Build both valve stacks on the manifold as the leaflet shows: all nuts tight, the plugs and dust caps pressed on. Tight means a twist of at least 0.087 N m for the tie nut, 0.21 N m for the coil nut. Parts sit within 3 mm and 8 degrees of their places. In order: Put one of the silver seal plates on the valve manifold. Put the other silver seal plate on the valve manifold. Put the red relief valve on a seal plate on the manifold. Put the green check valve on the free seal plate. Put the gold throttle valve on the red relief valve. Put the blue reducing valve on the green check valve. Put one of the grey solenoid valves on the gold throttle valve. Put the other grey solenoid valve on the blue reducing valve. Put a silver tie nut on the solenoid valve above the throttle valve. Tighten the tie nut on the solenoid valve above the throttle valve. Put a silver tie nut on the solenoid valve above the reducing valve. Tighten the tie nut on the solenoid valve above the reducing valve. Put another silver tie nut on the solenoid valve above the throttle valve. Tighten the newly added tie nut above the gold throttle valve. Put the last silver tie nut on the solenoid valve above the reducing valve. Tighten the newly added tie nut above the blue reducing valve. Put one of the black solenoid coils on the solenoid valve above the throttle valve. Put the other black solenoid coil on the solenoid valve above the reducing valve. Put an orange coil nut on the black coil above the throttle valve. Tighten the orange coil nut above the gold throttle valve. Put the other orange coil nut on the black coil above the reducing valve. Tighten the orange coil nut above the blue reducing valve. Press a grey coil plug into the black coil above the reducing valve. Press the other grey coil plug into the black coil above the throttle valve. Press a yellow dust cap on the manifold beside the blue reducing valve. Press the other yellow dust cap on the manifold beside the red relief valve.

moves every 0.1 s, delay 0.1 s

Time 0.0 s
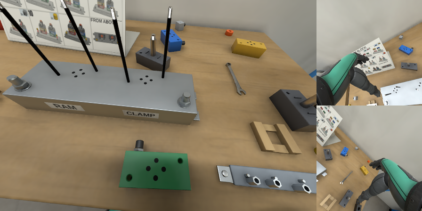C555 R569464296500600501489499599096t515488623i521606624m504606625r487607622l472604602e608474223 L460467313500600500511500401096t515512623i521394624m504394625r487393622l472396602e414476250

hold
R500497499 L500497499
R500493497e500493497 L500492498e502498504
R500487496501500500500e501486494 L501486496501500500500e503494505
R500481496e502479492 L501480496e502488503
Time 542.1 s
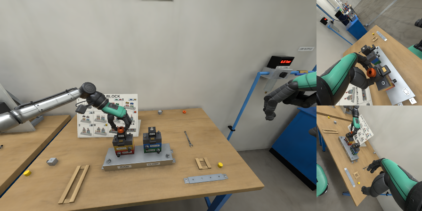C532 R575538296501600500441500580054t515513624i524581625m506581625r490540566l479539560e628546229 L454595349500600499404500471029t514475624i523431625m506432625r490457556l478459551e393545271

L500500498500451500500t501508500i500491500m500492500r500501502l501502502e478485477
L501500499500454500500r500502506l500502505
L501500500501455500500i501496500r500502504l500501504
L501500500501455500500t500502500r500503504l500501503e498503497
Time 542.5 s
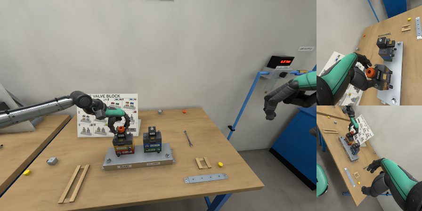C532 R575538296501600500441500580054t515513624i524581625m506581625r490540566l479539560e628546229 L455595349501600500443501418044t515482624i523423625m506424625r490459560l478461555e387539264

L500499500500453500500r500502503e504512505
L500500500500449500500r500501503l500500502
L500500501500446501500r500500502l501500502
L501499501500444502500t500498500m500501500r500499503l501500503
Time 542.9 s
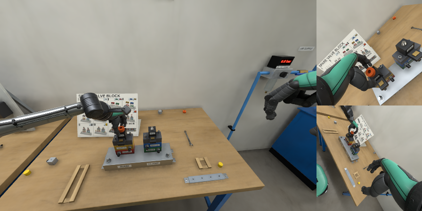C532 R575538296501600500441500580054t515513624i524581625m506581625r490540566l479539560e628546230 L455594349502600501511501401044t515483624i524424625m506424625r490461564l478461557e391542269

L501499501500443502500t501490499i499504500m500504499r500499501l501500501e537501534
L501499501500443501500t500496500i500504500m500504500r500499502l500500502
L500500500499443501500t500496500i500504500m500504500e545504531
L500501499499455502500t500498501i500507501m500508501e537500523
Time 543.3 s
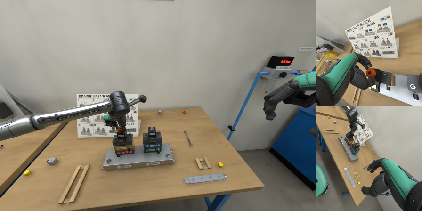C532 R575538296501600500441500580054t515513624i524581625m506581625r490540566l479539560e628546229 L455594349501600503573501431035t515477624i524427625m506427625r490460566l479461559e402543278

L501499499499481502500i500504500m500504500
L500499499499510501500t500497500i500505500m500505500
L499500498499536500500t500495500i500505500m501500500e473494484
L498500498499551500500t500499500i500501500m500501500
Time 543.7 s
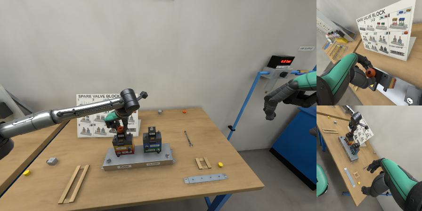C532 R575538296501600500441500580054t515513624i524581625m506581625r490540566l479539560e628546229 L455595349500600502576501435027t515475625i524433626m506432626r490460566l479461560e406542281

L499500498500556500500t501486496i499506498m500507497r500500498l500500499
L499501499500557499500t502473490i498513495m499514494r500500497l501500497e463498467
L500500500500557499500t502467486i498518494m499517493
L500499500500555499500t502467486i498518494m500517493r500500497l501499497
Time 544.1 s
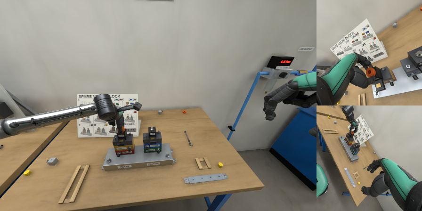C532 R575538296501600500441500580054t515513624i524581625m506581625r490540566l479539560e628547229 L455595349500600501506501400023t516472624i524433625m505434625r490460564l479461557e391541269

L500499500500551499500t503466486i497519494m500517493r500500497l501499497e484497481
L500499500500547499500t503467486
L500499500500545498500t503469487i497517494m500516493r500500497l500500498
L500499500500544498500t502472490i498516495m501514495l500500498
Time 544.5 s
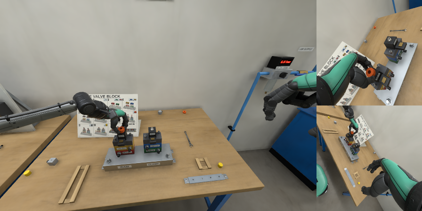C532 R575538296501600500441500580054t515513624i524581625m506581625r490540566l479539560e628547229 L455595349500600500447500415023t515471624i523434625m505434625r490460561l479460555e387541264

L500499500500545499500t502476492i499514496m501512496r500499497l500500498
L500499500500548499500t502477492i499513496l500499498
L500499500500551499500t502479493i498512497m500511496r500499498e526508527
L501498500500554499500t502481494i498511497r499499498l500499499
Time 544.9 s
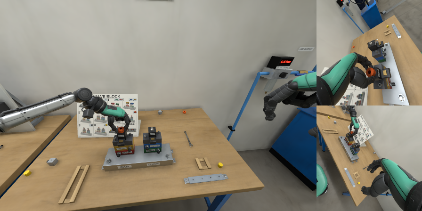C532 R575538296501600500441500580054t515513624i524581625m506581625r490540566l479539560e628546229 L454595349501600499403501474023t515472624i525434625m506433625r491459558l479459552e394546271

L501498500501550499500t501487496i498507498m500507497r500499499
L501498499501526499500t500496499i500502499m500502499r500500501
L500498499500498500500t499500500i500499500m500499500l500501501
L499499499500470501500t499500500i501498500m500498500e475495482
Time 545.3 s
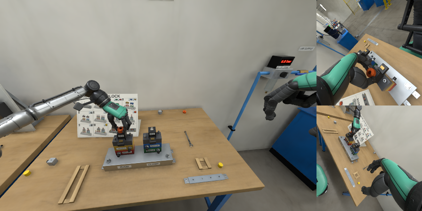C532 R575538296501600500441500580054t515513624i524581625m506581625r490540566l479539560e628546229 L455595349502600499401502512026t515474624i524433625m506433625r490459558l479459552e402547278

L500499499500453501500t500501500i500498500m500498500
L500500498500448501500i500497500m500497500
L500500499500449500500t501506500i500494500m500494500r500501501l501500501
L500500499501451500500t501508500i500492500m500491500r500501504l500500503
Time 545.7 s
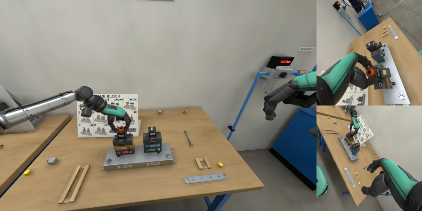C532 R575538296501600500441500580054t515513624i524581625m506581625r490540566l479539560e628546229 L455595349501600499415500447032t515476624i525429625m506429625r490459558l478460553e390544267

L501499500501454500500t500507500i499494500m500494500l500501503
L501500500501456500500m500498500
L500500500501454500500t500501500r500500502l500500502e501507501
L500500500501451501500r500500502
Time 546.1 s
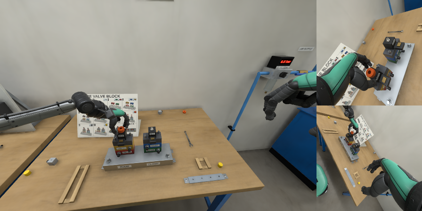C532 R575538296501600500441500580054t515513624i524581625m506581625r490540566l479539560e628546229 L455595349502600500465501406044t515483624i524424625m506423625r491460562l478461556e387541264

L500500500500448501500l501500502
L501499501500445501500t500498500i500502500m500502500r500500503l501500503
L501499500500444501500t500494500i500503500
L501499500500443502500t500498500i500502500l500500502
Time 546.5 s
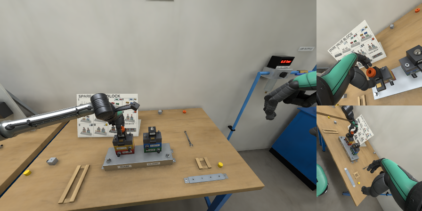C532 R575538296501600500441500580054t515513624i524581625m506581625r490540566l479539560e628546229 L455595349502600501540500408041t515481624i524425625m506425625r491460565l479461559e396544273

L501500500500443502500t500499500i500502500m500502500e544503533
L502500500499446502500t500490498i500506499m500506499r499500499l500500499e545500529
L501499500499468502500t500499500i500502500m500501500r499500500l500501500
L500500499499496501500t500496500i500505500m500505500l500501500
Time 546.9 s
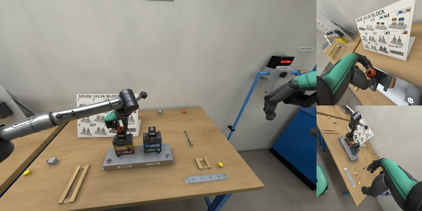C532 R575538296501600500441500580054t515513624i524581625m506581625r490540566l479539560e628546229 L455595349500600502589501455030t515474624i524430625m506429625r490460565l479461559e411545284

L499501499500525500500t500499501m500504501r500500501l500500501e480494489
L498500499500545500500i500505500
L498499498500555500500t500496500i500505500m500499500
L499500498500557500500t500493498i500503499m500504498l500500499e460497467
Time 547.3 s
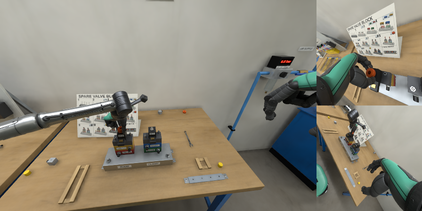C532 R575538296501600500441500580054t515513624i524581625m506581625r490540566l479539560e628546229 L455595349500600501554501416028t516475625i524432626m506432626r490460566l478461560e399543277

L500500499500557499500t501479494i499510497m499510496r500500497l501500497
L500500500500556499500t503468487i497517494m499517493
L500499500500553499500t503465485i497519494m499518493r500500497l501499497e481497478
L500499500500549499500i497519493r500500497l501500497
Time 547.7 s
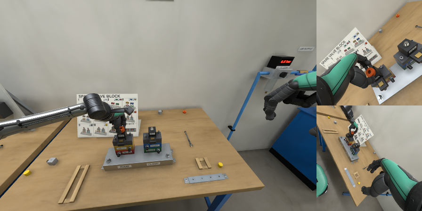C532 R575538296501600500441500580054t515513624i524581625m506581625r490540566l479539560e628546229 L455595349500600500487501401023t516471624i524433625m505434625r490460564l479461557e390543267

L500499500500546498500l501500498
L500499500500546498500t502468486r500500497l500500498e501504501
L500498500500546499500t502470488i498517495m501515494r500500497l500500498
L500498500501549499500t502473490i498516496m501514495l500500498
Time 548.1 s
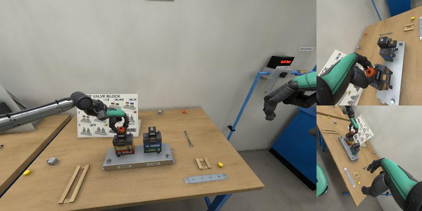C532 R575538296501600500441500580054t515513624i524581625m506581625r490540566l479539560e628546229 L455595349501600499423500436023t516471624i523433625m505434625r490460560l479460554e388543265

L500498500501552499500t501475491i499514496m501513496r500499497l500499498
L501498500500555499500t501477492i499513496m500512496l500499498
L501498500500555499500t501480493i498512496m500511496e542502536
L501498500500538499500t501482495i498510497m500510497r500499499l500499499
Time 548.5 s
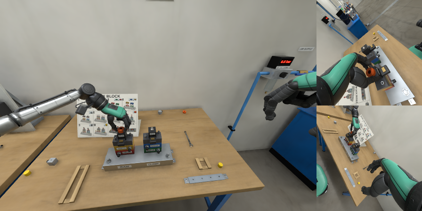C532 R575538296501600500441500580054t515513624i524581625m506581625r490540566l479539560e628546229 L455595349501600499400501507023t515472624i524434625m506433625r490459557l478460552e401547277

L501498499500517500500t501483495i498509497m500509496
Lt500483495m500507497r500499499l500499499
L500498499i499508498r499499499
Lt501484496i499507498
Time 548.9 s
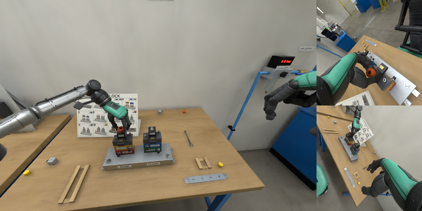C532 R575538296501600500441500580054t515513624i524581625m506581625r490540566l479539560e628546229 L455595349501600498402502522024t515473624i524434625m506434625r490458556l478458551e405547280

L500498500500496500500t501493499i499503499m500503499r500499500
L500498500500490500500t500501500i499500500m500501500r501501501l500500501
L500498499501474501500t500501500i500499500m500499500
L499499499500456501500t501502500i500498500m500498500e464496471
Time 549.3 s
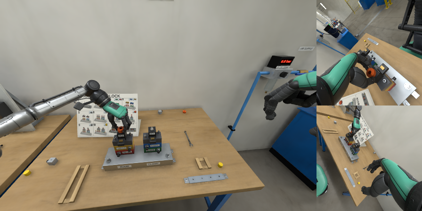C532 R575538296501600500441500580054t515513624i524581625m506581625r490540566l479539560e628546229 L455595349501600499400501504027t514475625i524433625m506433626r491459557l478458551e400547277

L499500499500448500500t501501500i500498500m500497500
L499501499500448500500t501504500i500496500m500496500
L500501499501451500500t500508500i500492500m500492500r499500503l500500501
L501500499501454500500t500507500r499501504l501503503
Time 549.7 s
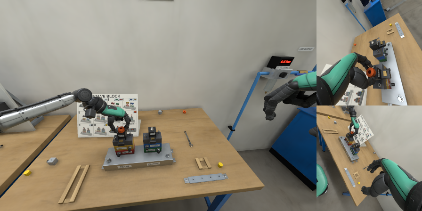C532 R575538296501600500441500580054t515513624i524581625m506581625r490540566l479539560e628546229 L454595349501600499423500437036t515479625i524428626m506428626r491459558l478458552e389544266

L501500499501456500500t500504500m500496500r499499505l501501503
L501500499500454500500r500500505l501502505e499505498
L500500500500452500500r500500504
L500500501501449501500r500501503l500501504
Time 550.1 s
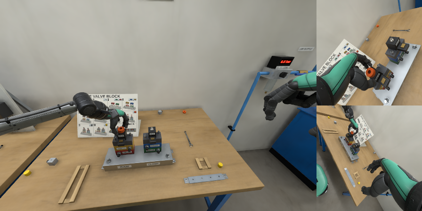C532 R575538296501600500441500580054t515513624i524581625m506581625r490540566l479539560e628547229 L455595349502600500477501403044t515483625i524424625m506424626r490459564l479461557e388544265

L500500501501446501500t500498500i500501500m500501500r500500502
L501500500500443501500t500496500i500502500m500502500r500500501
L501500500499443501500t501490499i500505500m500505499r500500499l501499499
L501500500499443501500t500495500i500505500m500505500r500500501l501500501e543504534
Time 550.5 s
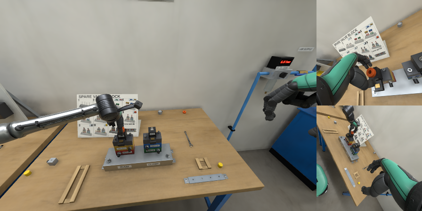C532 R575539296501600500441500580054t515513624i524581625m506581625r490540566l479539560e628547229 L455595349502600502553501415038t515479624i524426625m506426625r490460565l478461559e398546276

L501501500499443502500t500492498i499505499m500505498r500500499l501500500e546499532
L501500499499460502500t501484496i499509498m500509498r500500498l500500498e534493522
L501499499499487502500t500497500i500505500m500504500r500500501l500500501
L499499499499517501500t501501501i500500501m500500501r500500501l500500501
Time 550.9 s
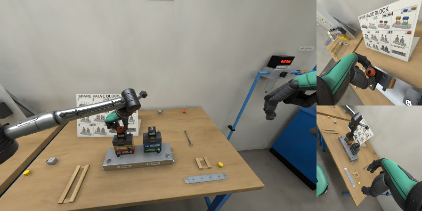C532 R575538296501600500441500580054t515513624i524581625m506581625r490540566l479539560e628546229 L455595349500600502589501454026t515473623i523431625m507431625r490460564l479461558e410544284

L498500499500540500500t502487497i499506499m499506498r500500499l500499500
L498500499500552500500t503472490i498513496m499512495r500500497l500500497e459493472
L499500499500556500500t503466485i498516494m499515493l501500497
L499500500499557500500t502468486m500514494r500500497l501500498
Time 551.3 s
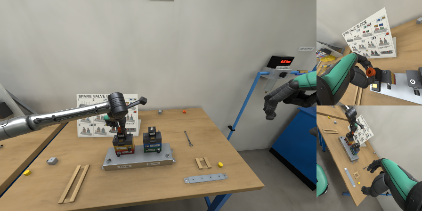C532 R575538296501600500441500580054t515513624i524581625m506581625r490540566l479539560e628546229 L455595349500600502542501409023t517471623i523433625m505433624r490460563l479461557e397542274

L499500500499557499500t502466485i498518494m500517493r500500497l501499498e470500469
L499500500500554499500m500517494l500500498
L499500500501550498500t501467486r500500497l500500498e486495483
L499500501500547498500
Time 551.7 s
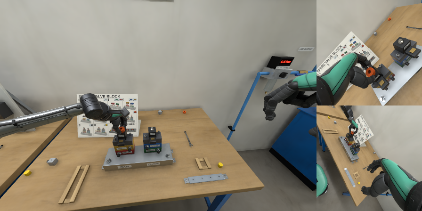C532 R575538296501600500441500580054t515513624i524581625m506581625r490540566l479539560e628546229 L455595349501600501466501406022t516470624i523433625m505433624r490460560l479460554e387542264

L500499501500545499500t501468487i498517495m501516494r500499497l500499498
L500499501500544499500t501469487i499516495m501515494l500499498
L500499501500545499500t500471488i499515496l500499498
L500499501500548499500t500472489i498514496m500514495r500499499
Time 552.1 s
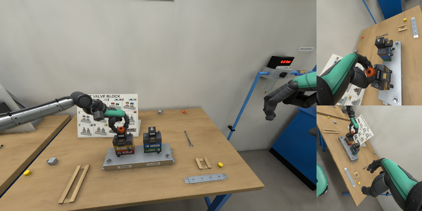C532 R575538296501600500441500580054t515513624i524581625m506581625r490540566l479539560e628546229 L454595349501600500417500444023t516471624i524433625m506433625r490459557l478459552e389544266

L501499501500552499500t500473490i498513496m500513495l500499499e528508528
L501499501500555499500t500474490i498512496r500499499
L501498500499546499500t500484495i499508498m500508497
L501498500499521499500t500497500i500501500m500502500r500501500l500501500
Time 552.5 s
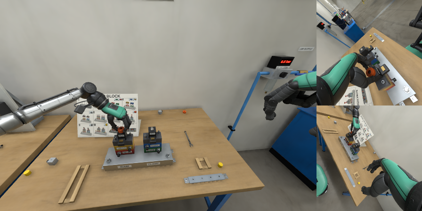C532 R575538296501600500441500580054t515513624i524581625m506581625r490540566l479539560e628546229 L454595349501600499401501512023t515471624i524433625m506433625r490458556l478458551e402547278

L501499499499492500500t500501500i500499500m500499500r500501501
L500499499500466501500i500498500m500498500e472496478
L500500498500451501500t500500499i500498500m500497500
L500500498500448500500t501501499i500497500m500497500
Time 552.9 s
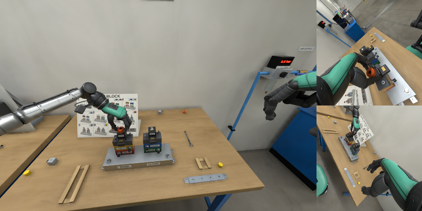C532 R575538296501600500441500580054t515513624i524581625m506581625r490540566l479539560e628546229 L454595349501600499403501477028t514474624i524431625m506430625r490459557l478459551e394546272

L501501498500449500500t501508500i500493500m500493500r500500502l501500501
L501500500500452500500t500509500i499493500m500493500r500502503l501501505e484484483
L501500500500455500500t500507501m500496500r500501505
L501500499500456500500l500501503e496499495
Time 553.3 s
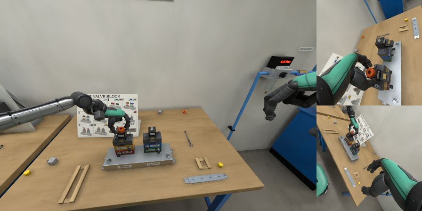C532 R575538296501600500441500580054t515513624i524581625m506581625r490540566l479539560e628546229 L455595349501600500440501420043t515482624i524424625m506423625r491461561l479460555e387541264

L500499499501453500500l500500502e502514501
L500500500501450501500r500500502l500500502
L500500501500447501500r500500502
L501500501500445501500t500499500r500500503l500500503
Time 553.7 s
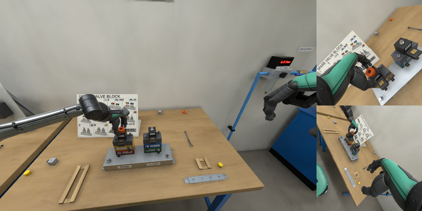C532 R575538296501600500441500580054t515513624i524581625m506581625r490540566l479539560e628547229 L455595349502600501505501400044t515483625i523424625m506424625r490460564l478461558e390545268

L501500501500443501500t500493499i500503500m500503500l501500501e534501533
L501500500500443502500t500497500l500500501
L501499500499443502500t500495500i500505500m500505500
L501500499499449501500t500494500i500507500m500507500e541496527
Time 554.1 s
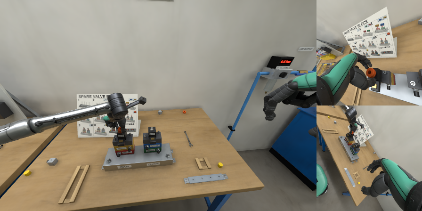C532 R575538296501600500441500580054t515513624i524581625m506581625r490540566l479539560e628546229 L455595349501600502576501435037t515479624i523427625m506427625r490460566l478461559e405547281

L500500499499473501500t500496500i500507500m500505500
L499499499499501502500t500496500m500505500
L499500499499529501500t500496500i501500500m499500500
L499500499499548500500t500499500i500499500m500499500e463492476
